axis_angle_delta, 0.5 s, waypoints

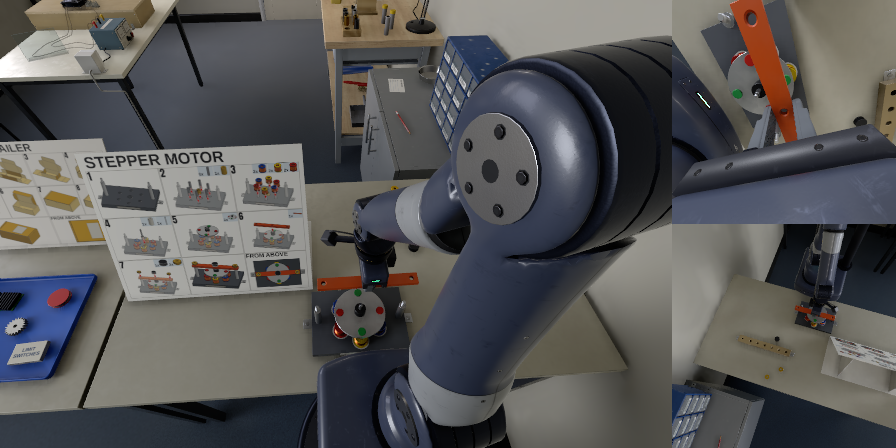R 315 60 149, 0 -1 -100, 100 1 0, 26. Base. Head -3 53. Camera 14 149 758, 60 -4 -80, -6 -100 0

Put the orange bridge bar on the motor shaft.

position: -3.9 1.7 -0.9; rotation: 0.51 0.86 0.01 0.5; gripper: 1.6
head: 0.1 0.0
